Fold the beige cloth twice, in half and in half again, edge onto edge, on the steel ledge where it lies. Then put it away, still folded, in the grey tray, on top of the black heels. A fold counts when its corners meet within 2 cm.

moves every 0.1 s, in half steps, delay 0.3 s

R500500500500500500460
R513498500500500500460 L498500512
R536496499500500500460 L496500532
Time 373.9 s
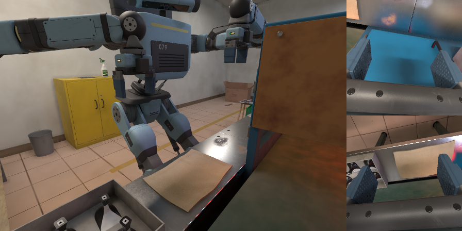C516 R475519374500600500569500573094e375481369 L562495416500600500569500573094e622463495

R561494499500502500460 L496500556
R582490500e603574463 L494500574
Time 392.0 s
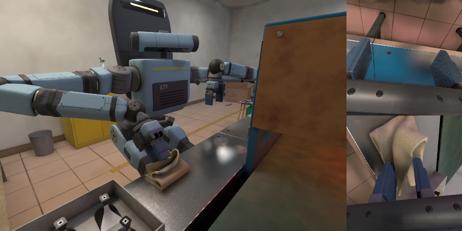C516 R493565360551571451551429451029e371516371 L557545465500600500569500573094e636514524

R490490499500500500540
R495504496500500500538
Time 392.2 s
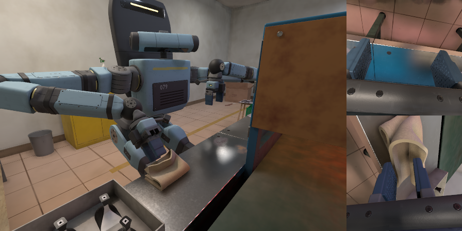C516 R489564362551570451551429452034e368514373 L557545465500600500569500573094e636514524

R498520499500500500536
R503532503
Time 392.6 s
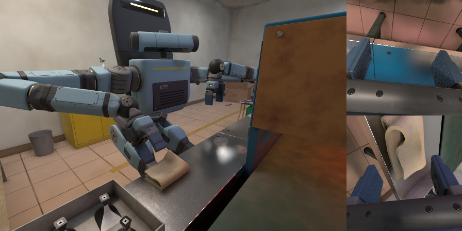C516 R488565362551570451551429452094e366513375 L557545465500600500569500573094e636514524

hold
hold
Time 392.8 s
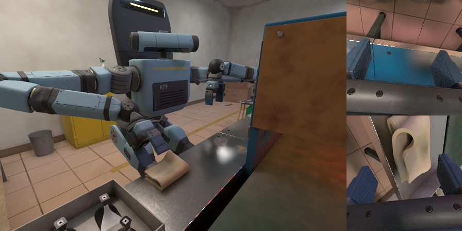C516 R489568362551570451551429452094e368514374 L557545465500600500569500573094e636514524

hold
R510520491
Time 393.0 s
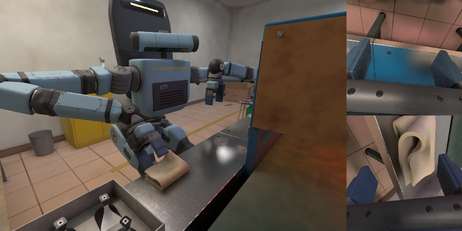C516 R489569363551570451551429452094e368514373 L557545465500600500569500573094e636514524

R516540484502498501500
R513542487
R504534495
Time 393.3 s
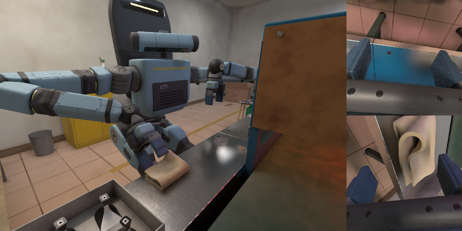C516 R489571362551570451551429452094e369515372 L557545465500600500569500573094e636514524

R500524500
R499518502
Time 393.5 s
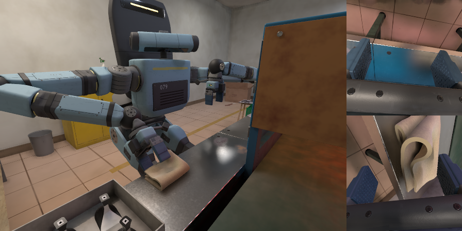C516 R491576360552571452552430451094e371517371 L557546464500600500569500573094e636514524

R489510507
R475504511
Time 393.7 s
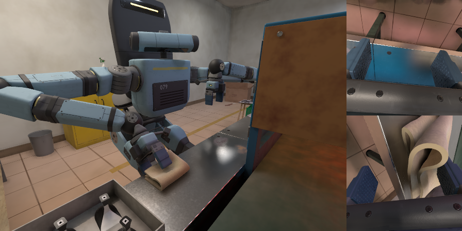C516 R491578360552571452552430451094e372517370 L557545465500600500569500573094e636514524

R465500516
R463502517
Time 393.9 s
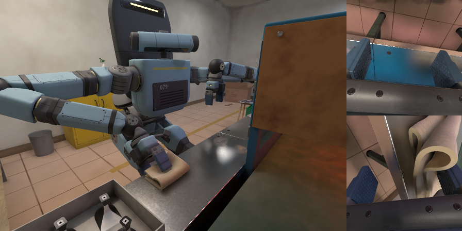C516 R491580360552571452552429452094e371517370 L557545465500600500569500573094e636514524

R465502516
R473500512499500502491
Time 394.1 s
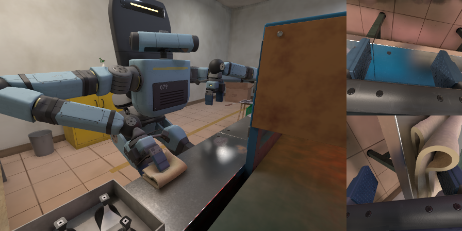C516 R486580362552571452552429452094e368515373 L557545465500600500569500573094e636514524

R491492501
R508484490502502501462
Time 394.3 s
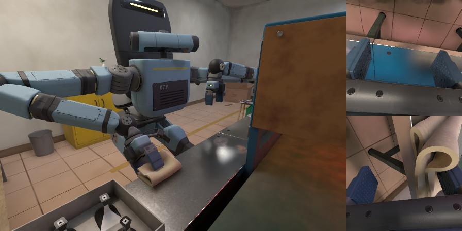C516 R483580364552571452552429452094e365513376 L557545465500600500569500573094e636514524

R516480482
R516480482500500500461
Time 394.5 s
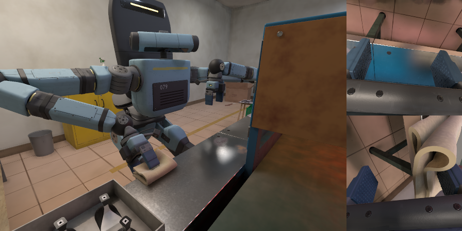C516 R481579365551571452552429452094e364512377 L557545465500600500569500573094e636514524

R518482483
R515484486
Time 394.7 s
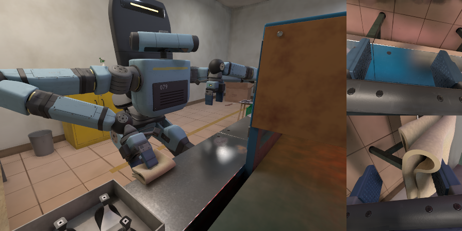C516 R482577363551571452552430451058e364512377 L557545465500600500569500573094e636514524

R510490491500500500497
R504496495500500500490
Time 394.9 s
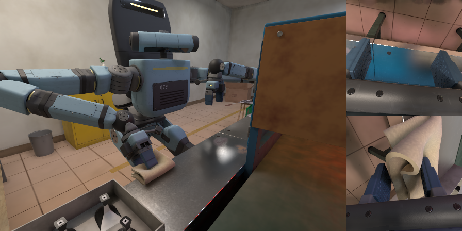C516 R484575362551571451552429452029e365513376 L557545465500600500569500573094e636514524

hold
R503500499500500500490
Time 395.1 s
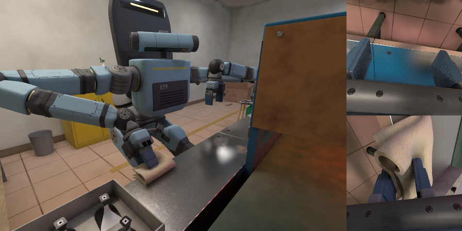C516 R485573360551571452552429452026e366513375 L557545465500600500569500573094e636514524

R503502499500500500490
R501502498500500500493
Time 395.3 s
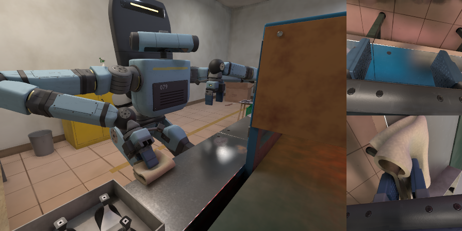C516 R486573360551571452552430451020e366513375 L557545465500600500569500573094e636514524

R501502498500500500493
R503502499500500500494
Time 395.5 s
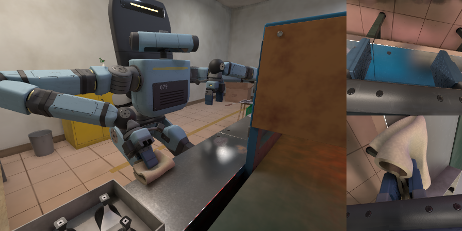C516 R486572360551571452552430451014e366513375 L557545465500600500569500573094e636514524

R503504499500500500494
R501504498500500500494
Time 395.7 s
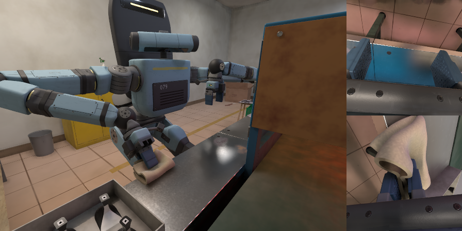C516 R486572360551571452552430451013e366513375 L557545465500600500569500573094e636514524

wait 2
R504482495498500499500
R507458492497500497500
R509432486497500497500
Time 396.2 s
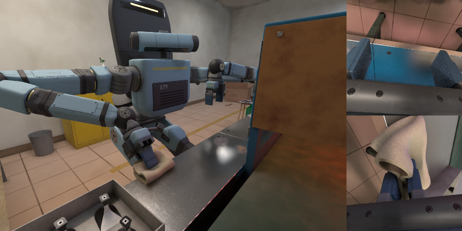C516 R486572360551571452552430451012e366513375 L557545465500600500569500573094e636514524

R507414479495500496500
R498410468496500494500e478494520
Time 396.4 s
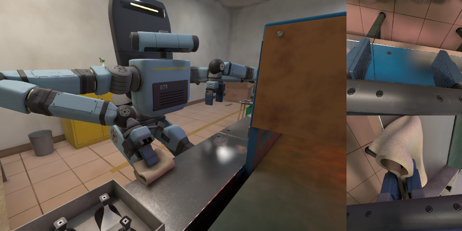C516 R486568359552570451551429452012e365512376 L557546465500600500569500573094e636514524

R486416453496498494500e470496528
R470438437494498494500
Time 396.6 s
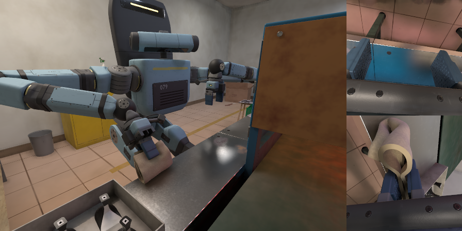C516 R487558357553569450550427453012e364511377 L557545465500600500569500573094e636514524

R453462425494500494500
R444484420496500494500
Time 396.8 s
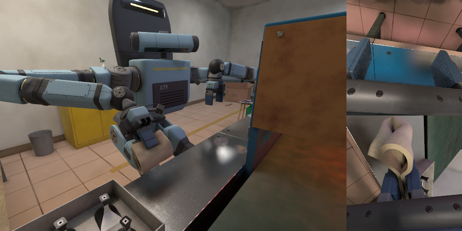C516 R486549352554567449549426454012e361511380 L557545465500600500569500573094e636514524

R441496419496500494500
R441502419493500496500
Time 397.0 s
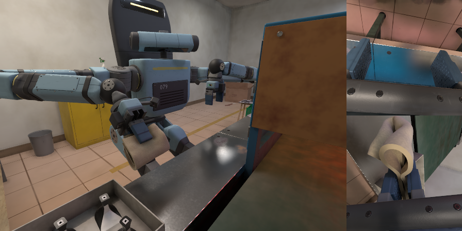C516 R481544344556564448547424456012e356509385 L557545465500600500569500573094e636514524

R440506421493498496500
R444508427495500496500e487496521
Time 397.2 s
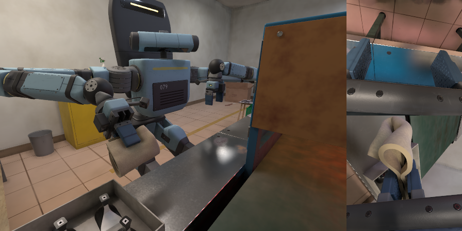C516 R474544335558562447546422457012e353507390 L557545465500600500569500573094e636514524

R451510437497500497500
R463514452497500497500
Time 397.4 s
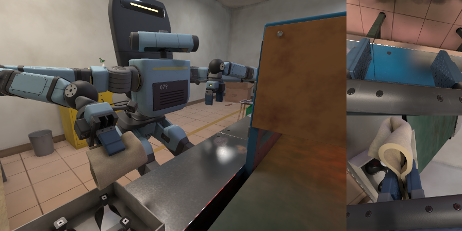C516 R468544326559560446545420460012e351505394 L557545465500600500569500573094e636514524

R477514469497500497500
R488508485
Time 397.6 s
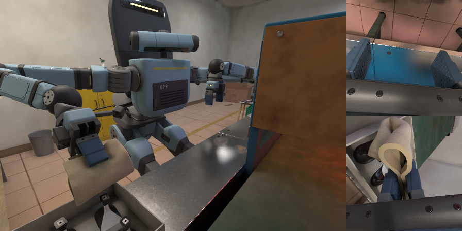C516 R462546318560559445543419461012e350505395 L557545465500600500569500573094e636514524

hold
hold
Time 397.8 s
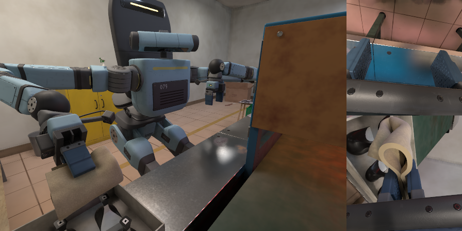C516 R459547315561557445542418462012e349505396 L557545465500600500569500573094e636514524

hold
hold
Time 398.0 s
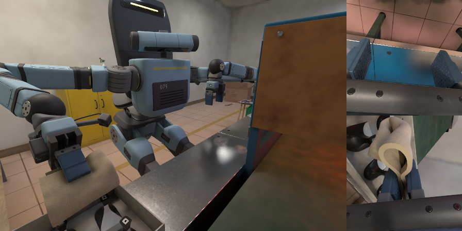C516 R459548314561557445542418462012e349505396 L557545465500600500569500573094e636514524

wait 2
R492506506496500494500
R486514510489500488500
R487518506483500482500
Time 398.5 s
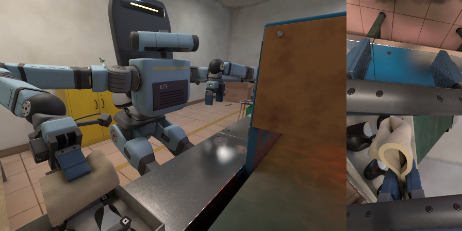C516 R459548314561557445542418462012e349505396 L557545465500600500569500573094e636514524

R496524501481500481500
R499528502483500482500
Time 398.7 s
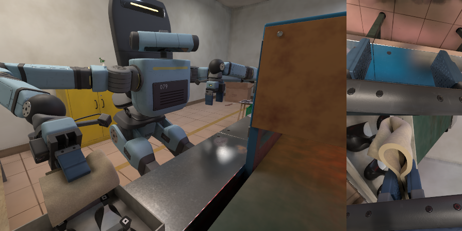C516 R457549315562554443540416464012e348505398 L557546465500600500569500573094e636514524

R499526502485500482500
R497524501489500488500
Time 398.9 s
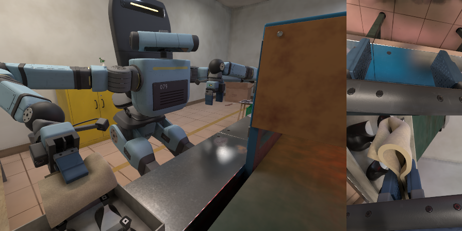C516 R456551315566545440534411470012e346508400 L557545465500600500569500573094e636514524

R499522502494500494500
R499518502
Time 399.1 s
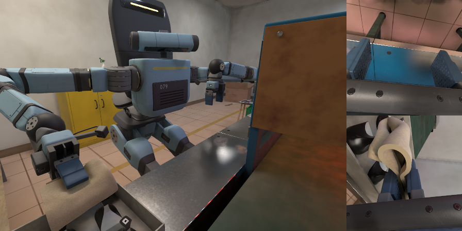C516 R456554316569537437527407475011e345517402 L557545465500600500569500573094e636514524

R497512501500500500514
R498504499500500500504e499506502
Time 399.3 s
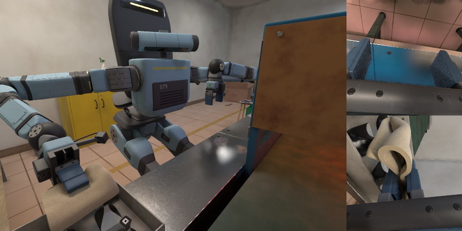C516 R456557316570531436523405479011e345523404 L557545465500600500569500573094e636514524

R501496498500500500517e499508502
R503490499e500502500
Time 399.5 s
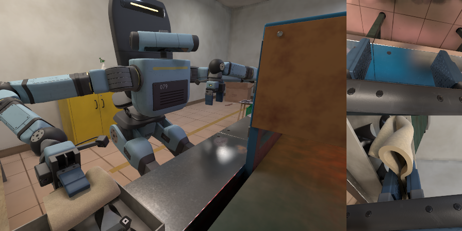C516 R456558316570531436523405479011e345524404 L557545465500600500569500573094e636514524

R503490499
R503494499
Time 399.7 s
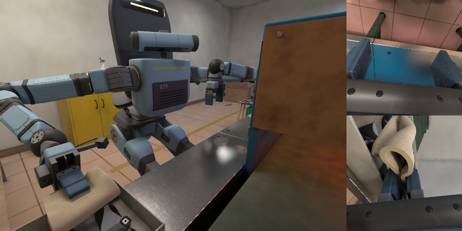C516 R456558316570531436523405479016e345525404 L557546465500600500569500573094e636514524

hold
hold
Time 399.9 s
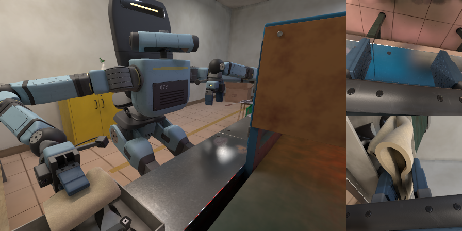C516 R456557316570531436523405479028e345524404 L557545465500600500569500573094e636514524

hold
hold
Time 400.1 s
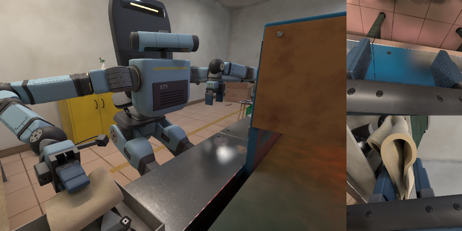C516 R457557316570531436523405479028e345524404 L557545465500600500569500573094e636514524

hold
R495500503
R492498506
R486498510e492500516
R482498517e487498525
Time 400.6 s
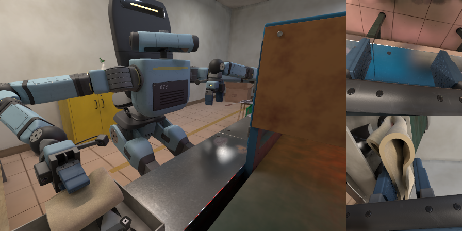C516 R457557316570531436523405479028e345524404 L557545465500600500569500573094e636514524

R472496527501498503500e482480534
R465492535503500505510e480462540
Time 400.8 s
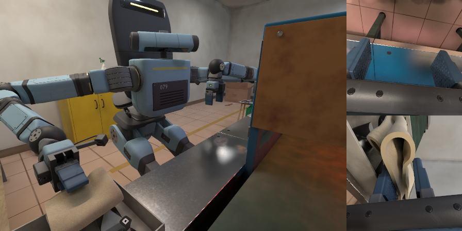C516 R455557316570531436523405479028e344524406 L557545465500600500569500573094e636514524

R465482535504502506500e480448540
R472472533508504509521e487434532 Le502500501
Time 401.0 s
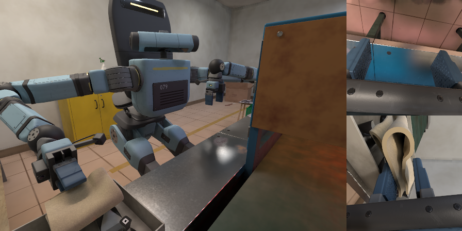C516 R453556319570531436523405479028e342522410 L557546465500600500569500573094e636514524

R489456532515506513500e497420516
R508442532518508516505
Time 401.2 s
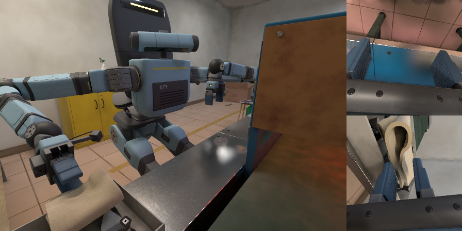C516 R448554324569534436525406477038e340517414 L557545465500600500569500573094e636514524

R526438536520504522500
R540440539522500522500
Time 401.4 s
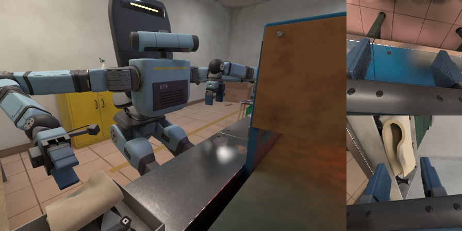C516 R446551326567539436528408473052e339508417 L557546465500600500569500573094e636514524

R550448540521498520500
R549458537517496518500e518500458
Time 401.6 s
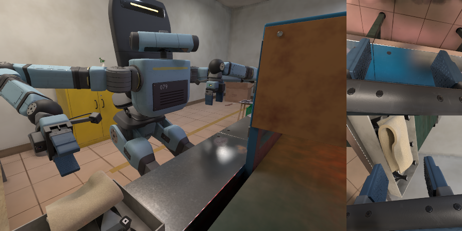C516 R448544330562548438534412466057e340499416 L557546465500600500569500573094e636514524

R539472530512496515500e513512462
R525482519508496509500e509510473
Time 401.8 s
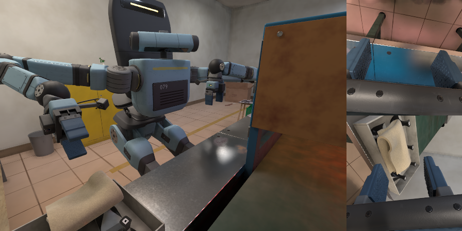C516 R453538335557558443541419459057e342496412 L557546465500600500569500573094e636514524

R512492508e506502487
R503498503502498501500
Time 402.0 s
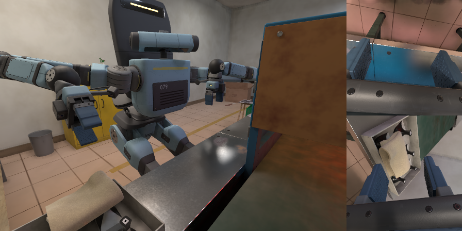C516 R458534339554566447547424455057e344497408 L557546465500600500569500573094e636514524

R500500500
hold
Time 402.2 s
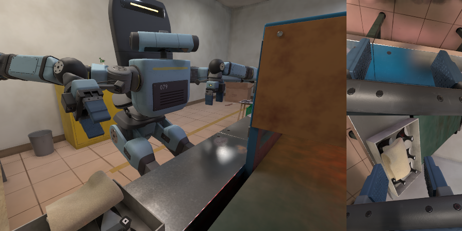C516 R460532341553568449550427454057e345497406 L557545465500600500569500573094e636514524

hold
R500500500
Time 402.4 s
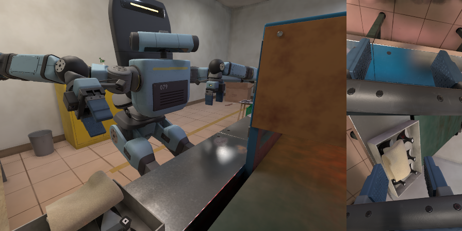C516 R460532341553569450550427453057e345497406 L557545465500600500569500573094e636514524

hold
hold
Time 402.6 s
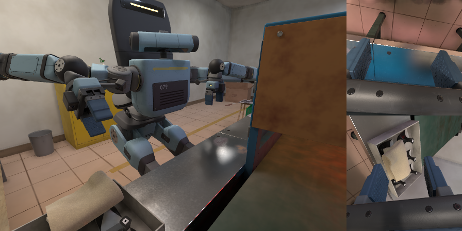C516 R460532341553569450550427453057e345497406 L557545465500600500569500573094e636514524

hold
hold
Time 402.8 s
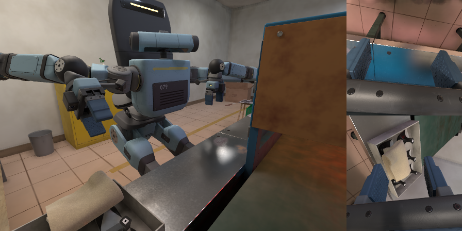C516 R460532341553568450550427453057e345497406 L557545465500600500569500573094e636514524

hold
hold
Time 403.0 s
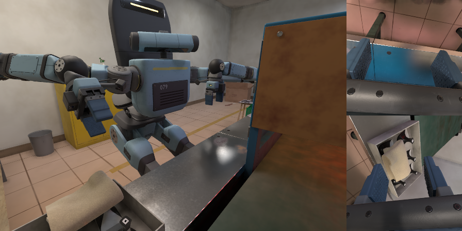C516 R460532341553568450550427453057e345497406 L557545465500600500569500573094e636514524

hold
hold
